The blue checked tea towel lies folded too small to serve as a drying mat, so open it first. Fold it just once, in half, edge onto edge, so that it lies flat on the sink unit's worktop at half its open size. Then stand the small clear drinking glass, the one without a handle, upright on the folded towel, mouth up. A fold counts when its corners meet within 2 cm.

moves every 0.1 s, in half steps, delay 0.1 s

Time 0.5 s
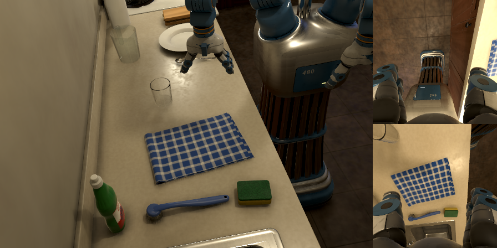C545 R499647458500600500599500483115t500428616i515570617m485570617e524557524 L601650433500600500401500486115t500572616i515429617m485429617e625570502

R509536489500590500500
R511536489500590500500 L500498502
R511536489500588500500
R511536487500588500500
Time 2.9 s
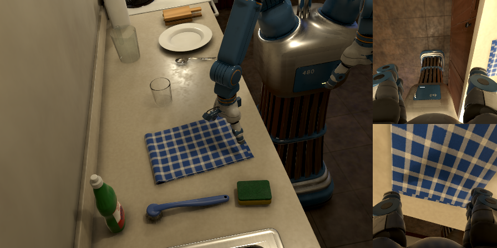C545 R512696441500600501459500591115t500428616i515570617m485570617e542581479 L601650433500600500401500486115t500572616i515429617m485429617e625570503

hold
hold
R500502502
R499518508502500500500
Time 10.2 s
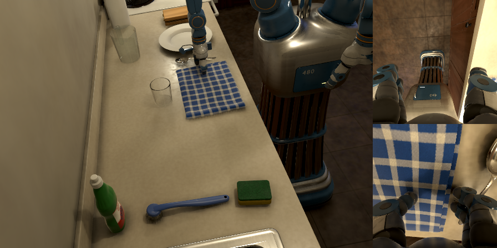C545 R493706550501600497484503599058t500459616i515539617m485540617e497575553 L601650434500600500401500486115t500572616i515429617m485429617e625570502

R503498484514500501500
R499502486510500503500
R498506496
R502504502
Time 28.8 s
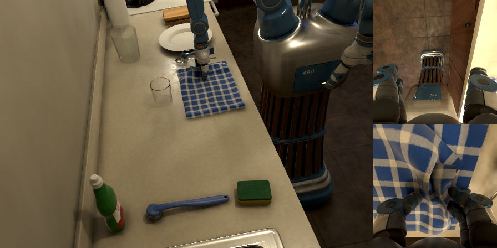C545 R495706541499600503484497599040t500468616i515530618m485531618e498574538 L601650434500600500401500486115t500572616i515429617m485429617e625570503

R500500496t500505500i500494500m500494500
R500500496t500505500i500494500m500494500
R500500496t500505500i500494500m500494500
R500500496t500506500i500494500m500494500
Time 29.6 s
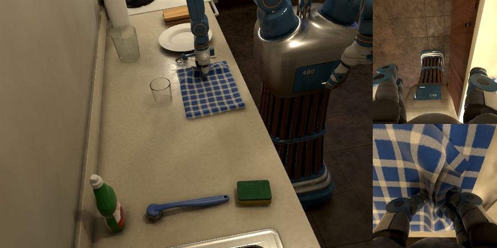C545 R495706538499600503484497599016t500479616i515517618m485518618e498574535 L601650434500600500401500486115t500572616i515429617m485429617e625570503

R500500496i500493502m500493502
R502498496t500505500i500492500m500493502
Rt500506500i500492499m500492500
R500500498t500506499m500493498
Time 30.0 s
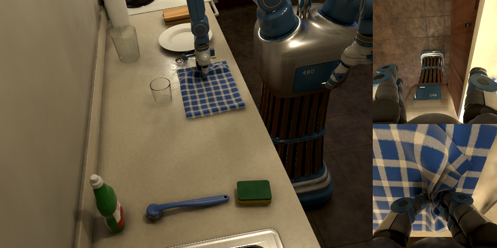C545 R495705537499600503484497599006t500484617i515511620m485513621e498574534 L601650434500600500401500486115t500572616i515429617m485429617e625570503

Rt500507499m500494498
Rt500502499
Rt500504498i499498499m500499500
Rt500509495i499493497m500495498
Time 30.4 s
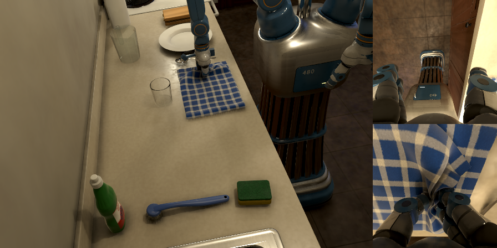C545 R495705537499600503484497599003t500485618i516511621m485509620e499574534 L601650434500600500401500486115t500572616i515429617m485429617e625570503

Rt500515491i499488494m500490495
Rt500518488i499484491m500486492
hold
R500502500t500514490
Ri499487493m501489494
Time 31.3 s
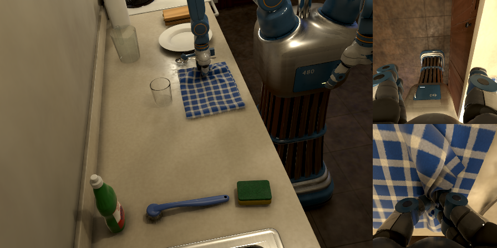C545 R495704537499600503484497599000t500489616i516507619m484506619e499573534 L601650434500600500401500486115t500572616i515429617m485429617e625570503

R504456482500500496500m501489494
R504452480501500494500
R504452478501500494500t500515490i499487492m501488493
R502462482503500494500
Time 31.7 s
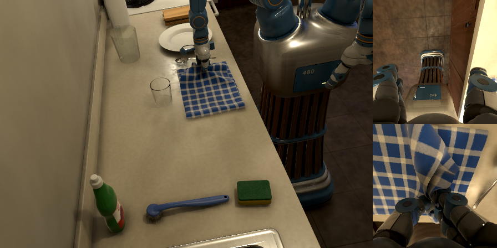C545 R496694533503600503484497599000t500489616i516507619m484506619e508565531 L601650433500600500401500486115t500572616i515429617m485429617e625570503

R501480492
hold
Rt500515490
hold
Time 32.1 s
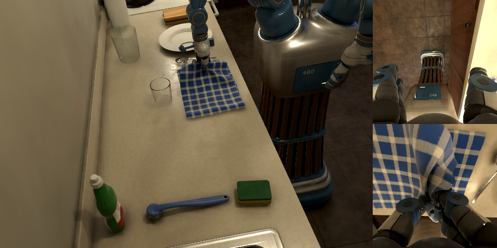C545 R496690531505600504484496599000t500490616i517507619m484506619e514561530 L601650434500600500401500486115t500572616i515429617m485429617e625570503

hold
R500500500
hold
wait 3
R503484492506500503500e518488504
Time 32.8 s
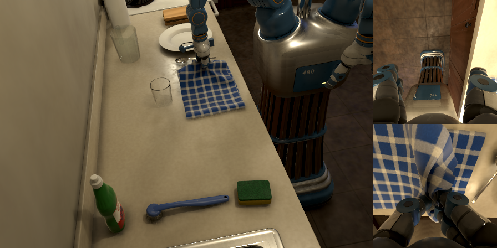C545 R496691531505600504484496599000t500490616i517507619m484506619e514562530 L601650434500600500401500486115t500572616i515429617m485429617e625570503

R504466482514500503500e534478503
R504460480518500506500e535478507
R505456472517500508500
R506444458517500510500
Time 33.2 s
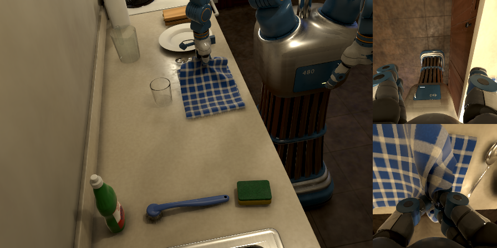C545 R497683527501599514484486598000t500490616i517507619m484506619e519558531 L602650433500600500401500486115t500572616i515429617m485429617e625570503

R507434444515500509500
R511436431514500505500
R512442419514500503500
R514450413512500501500
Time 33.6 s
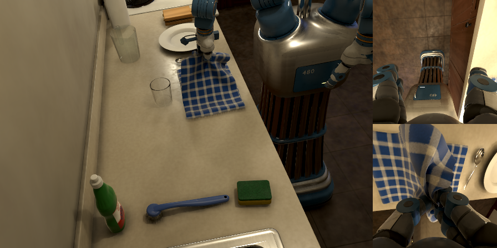C545 R499670513496597525485475596000t500490616i517507619m484506619e525554538 L602650434500600500401500486115t500572616i515429617m485429617e625570502

R517460409510500501500
R517468407508502501500
R517474405506502499500
R517482403504500498500
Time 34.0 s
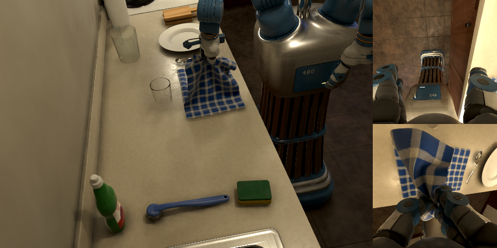C545 R502661493495595532486468594000t500490616i517507619m484506619e526555529 L601650434500600500401500486115t500572616i515429617m485429617e625570503

R517490401
R515496401
R515504401
R515514403498500500500
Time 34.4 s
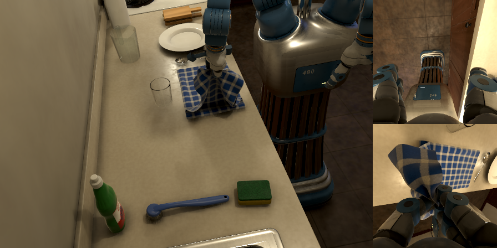C545 R505659470495594533485466593000t500490616i517507619m484506619e527560513 L601650434500600500401500486115t500572616i515429617m485429617e625570503

R517522405494500499500
R517528407492500499500
R514536411492500499500
R514544413490500499500
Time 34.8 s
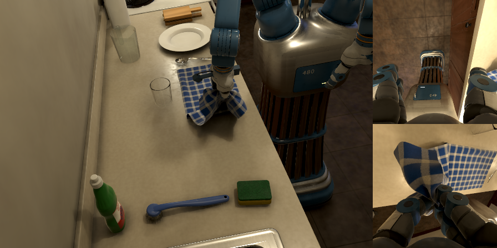C545 R509664449496595530485469594000t500490616i517507619m484506619e529569497 L601650433500600500401500486115t500572616i515429617m485429617e625570503

R512552417486500499500
R511560425484500499500
R510566435484500499500
R507570442482498498500
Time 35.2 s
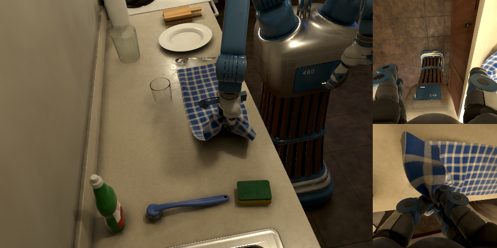C545 R512677431497598521485478596000t500490616i517507619m484506619e531580484 L601650433500600500401500486115t500572616i515429617m485429617e625570503

R506568452482498496500
R503564466484500497500
R502558478486502499500
R501552484486500499500
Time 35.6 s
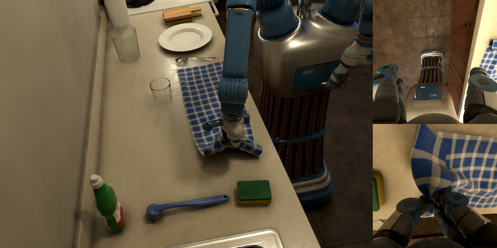C545 R513692421499599510484490598000t500490616i517507619m484506619e530591477 L601650433500600500401500486115t500572616i515429617m485429617e625570503

R501550490488500499500
R501550494488500499500
R500538496490500499500
R500518500
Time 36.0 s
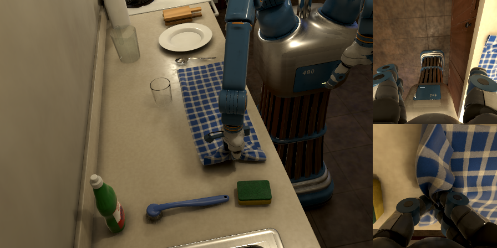C545 R514703419500600502484498599000t500490616i517507619m484506619e529597474 L601650433500600500401500486115t500572616i515429617m485429617e625570503

R500504500498500500500
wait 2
Rt500512491i498489494m501490494
Rt500502496i498500498m501501498
Rt500488500i498512500m501513501
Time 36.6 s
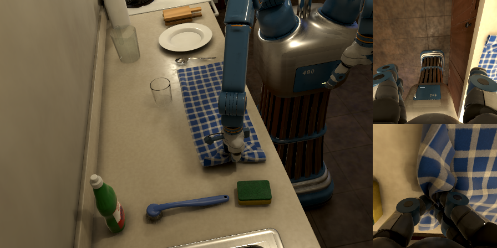C545 R514704419500600500485500599000t500490616i517507619m484506619e529598474 L601650433500600500401500486115t500572616i515429617m485429617e625570503

Rt500485500i498519498m501519498
Rt500485500i498520498m501520499
Rt500489500i499514499m501514500
Rt500494501m500508500
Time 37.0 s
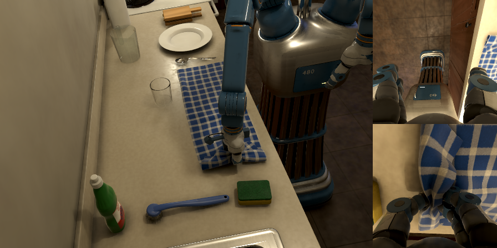C545 R514704419500600500484500599018t500478615i515519617m484519617e529598474 L601650433500600500401500486115t500572616i515429617m485429617e625570503

Rm500504500
hold
hold
R501498510484500497500
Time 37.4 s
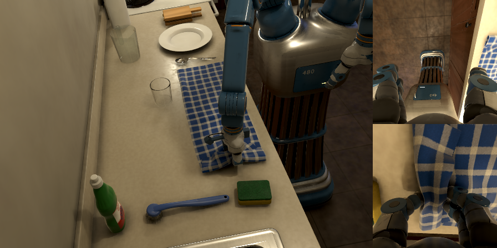C545 R514704419500600500484500599032t500472616i515527617m485526617e529598474 L601650433500600500401500486115t500572616i515429617m485429617e625570503

R504498520470500495500
R506496521466500495500
R505496513466500495500
R506496501467500493500
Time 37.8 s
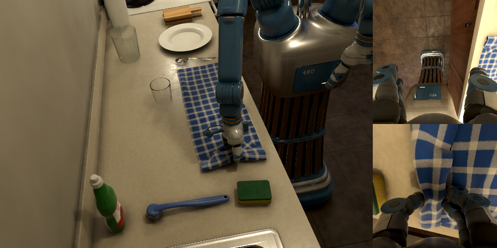C545 R515704422503598479485521597032t500472616i515527617m485526617e524591480 L601650434500600500401500486115t500572616i515429617m485429617e625570502

R507496489467500493500
R506496476466500495500
R509496467466500495500
R512496457474500496500
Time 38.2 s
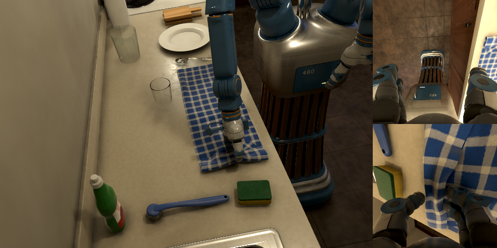C545 R516703419507589455486545588032t500472616i515527617m485527617e515590486 L601650434500600500401500486115t500572616i515429617m485429617e625570502

R513496451484500497500
R513496449488500497500
R513498451490500499500
R512496453
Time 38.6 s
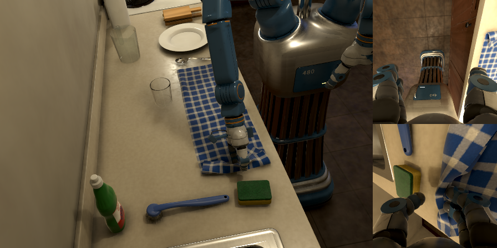C545 R519702408509583444487556582032t500472616i515527617m485527617e511596486 L601650433500600500401500486115t500572616i515429617m485429617e625570503

R512490459i500499500
R509480471
R505472484
R500462502
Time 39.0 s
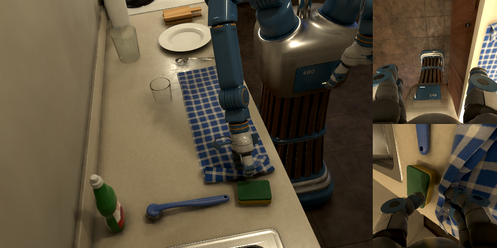C545 R521699400509582443487557581032t500472616i515527617m485527617e515597482 L601650433500600500401500486115t500572616i515429617m485429617e625570503

R498454520502500500500
R495450534516500501500
R494452544528500505500
R494452548534500505500
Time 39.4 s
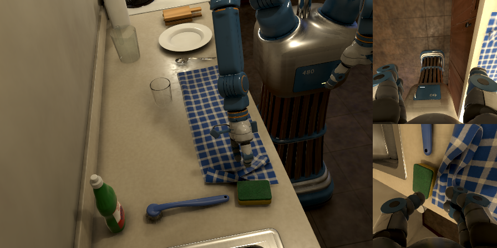C545 R520689405508586450487551585032t500472616i515527617m485527617e518588485 L601650434500600500401500486115t500572616i515429617m485429617e625570502

R491452553536500505500
R489452555535500507500e531462517
R489458551533500507500e521472514
R493474531522500504500e513484507
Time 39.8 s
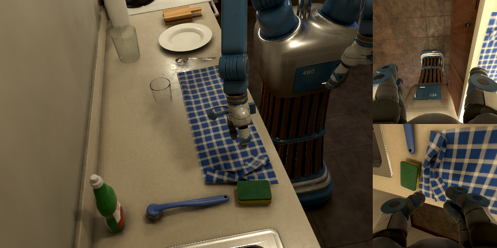C545 R518679416504596473485527595032t500472616i515526617m485527617e527578488 L601650434500600500401500486115t500572616i515429617m485429617e625570502

R499490510e506496501
hold
hold
hold
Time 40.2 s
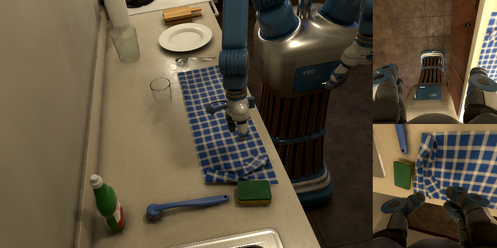C545 R518677418503598480485521597032t500472616i515526617m485527617e529576489 L601650433500600500401500486115t500572616i515429617m485429617e625570503

R490512541504500500500
R480526581510500501500
R475528594510500501500
R475526594510500501500
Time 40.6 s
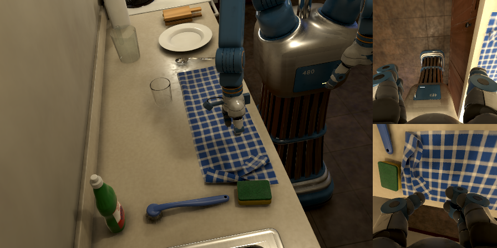C545 R515681430503599484485516597032t500472616i515526617m485527617e527574492 L601650433500600500401500486115t500572616i515429617m485429617e625570503

R475528592512500501500
R477528590512500503500
R477528592512500503500
R477528592512500501500
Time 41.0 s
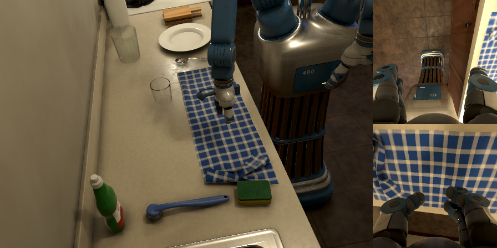C545 R510687450501600492484508598032t500472616i515526617m485527617e525571497 L601650433500600500401500486115t500572616i515429617m485429617e625570502

R475528590512500501500
R478530588512500501500e481502512
R480534585510500501500e479506508
R483536577508500503500e482512500
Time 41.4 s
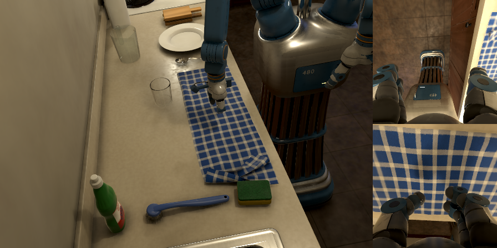C545 R505694470500600501485499599032t500472616i515526617m485527617e521570501 L601650433500600500401500486115t500572616i515429617m485429617e625570503

R486540563
R489542549502500500500
R493540533
R496534520
